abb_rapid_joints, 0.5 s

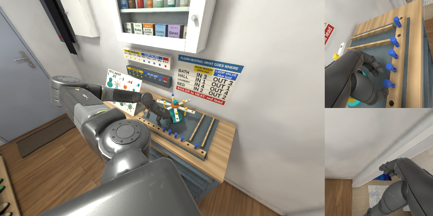R joints 125 23 -74 55 -100 102 -149, 539 -175 610, -1 0 -100, 100 0 -1, 96, tips 15 -12 123, 21 106 124, 4 106 125, -13 107 122, -28 104 102. L joints 82 119 -108 118 109 -35 -44, 229 484 108, 0 0 -100, -91 42 0, 31, tips 15 -24 124, 23 -70 125, 7 -70 125, -10 -40 66, -22 -39 60. Torso joints 396. Base. Head 65 40. Camera 26 79 637, 32 69 -65, 90 -43 0
T_ROB_R: MoveAbsJ [125.4,22.7,-74.3,55.4,-99.7,101.7,-148.5], vmax, fine, tool0;
T_ROB_R: g_MoveTo 96.0;
T_ROB_R: Set_thumb [15.0,-11.9,123.1];
T_ROB_R: Set_index [21.1,105.6,124.2];
T_ROB_R: Set_middle [4.0,106.2,125.3];
T_ROB_R: Set_ring [-12.5,106.7,121.6];
T_ROB_R: Set_little [-28.2,104.3,102.2];
T_ROB_L: MoveAbsJ [81.9,119.3,-108.4,117.6,108.6,-34.6,-43.8], vmax, fine, tool0;
T_ROB_L: g_MoveTo 31.4;
T_ROB_L: Set_thumb [14.9,-23.6,124.5];
T_ROB_L: Set_index [23.5,-69.8,125.4];
T_ROB_L: Set_middle [6.6,-70.3,125.1];
T_ROB_L: Set_ring [-9.7,-40.1,66.0];
T_ROB_L: Set_little [-21.6,-38.9,59.6];
Set_torso [396.4];
Set_base [0.0,0.0,0.0];
Set_head [64.8,40.5];

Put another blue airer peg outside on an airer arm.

T_ROB_L: MoveAbsJ [82.0,118.8,-108.8,117.2,108.6,-34.3,-43.7], vmax, fine, tool0;
T_ROB_L: g_MoveTo 31.7;
T_ROB_L: Set_thumb [15.1,-23.6,124.5];
T_ROB_L: Set_index [23.4,-69.8,125.3];
T_ROB_L: Set_middle [6.6,-70.4,125.1];
T_ROB_L: Set_ring [-9.7,-40.2,65.6];
T_ROB_L: Set_little [-21.4,-39.2,59.3];
Set_base [0.0,0.1,0.0];
